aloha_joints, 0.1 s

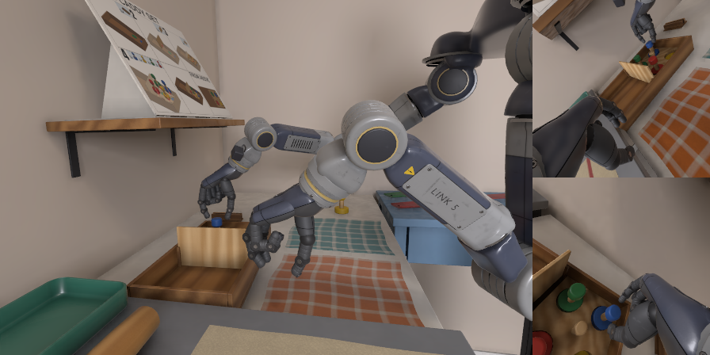R joints 10 57 -57 63 20 -70 42, 659 -55 887, 3 0 -100, 100 0 3, 26, tips 15 18 124, 16 74 125, 7 44 66, -10 41 58, -22 40 53. L joints 11 9 8 119 23 -91 -29, 442 234 905, 10 -4 -99, -95 30 -10, 41, tips 15 -19 124, 23 -75 125, 6 -75 125, -10 -40 66, -22 -39 60. Torso joints 579. Base. Camera 359 670 1114, 22 -96 -17, -98 -22 -3
[0.200, 0.150, 0.135, 2.085, 0.409, -1.596, -0.500, 0.43, 0.015, -0.019, 0.124, 0.023, -0.075, 0.125, 0.006, -0.075, 0.125, -0.010, -0.040, 0.066, -0.022, -0.039, 0.060, 0.173, 0.997, -0.988, 1.108, 0.357, -1.216, 0.727, 0.27, 0.015, 0.018, 0.124, 0.016, 0.074, 0.125, 0.007, 0.044, 0.066, -0.010, 0.041, 0.058, -0.022, 0.040, 0.053, 0.579, 0.000, 0.000, 0.000]

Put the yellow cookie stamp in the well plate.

[0.200, 0.149, 0.135, 2.087, 0.408, -1.596, -0.500, 0.43, 0.015, -0.018, 0.124, 0.023, -0.075, 0.125, 0.006, -0.075, 0.125, -0.010, -0.040, 0.065, -0.021, -0.039, 0.060, 0.268, 0.949, -0.995, 1.257, 0.350, -1.285, 0.703, 0.31, 0.015, 0.015, 0.124, 0.016, 0.078, 0.125, 0.006, 0.044, 0.072, -0.010, 0.041, 0.063, -0.021, 0.039, 0.058, 0.579, 0.000, 0.000, 0.000]
